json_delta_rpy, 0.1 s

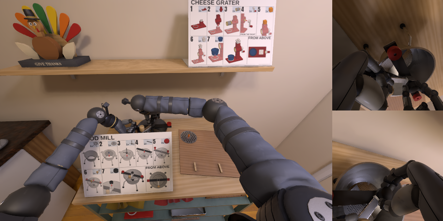R 635 -147 195, 0 1 -100, 69 -73 -1, 19, tips 15 29 124, 24 63 125, 6 64 125, -10 42 56, -22 41 51. L 619 -69 199, -5 -97 -22, -11 -22 97, 0, tips 21 -44 81, 17 -48 125, 6 -43 75, -10 -40 66, -22 -39 60. Base. Camera 131 -34 645, 75 -31 -58, -39 -92 0

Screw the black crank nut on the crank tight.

{"right": {"position": {"x": -0.7, "y": 0.2, "z": -0.1}, "rotation": {"roll": -0.1, "pitch": -0.1, "yaw": -10.1}, "grip": 0.05, "thumb": {"thumb_x": -0.2, "thumb_y": -2.9, "thumb_z": 1.1}, "little": {"little_x": -0.7, "little_y": 1.3, "little_z": -0.8}}}
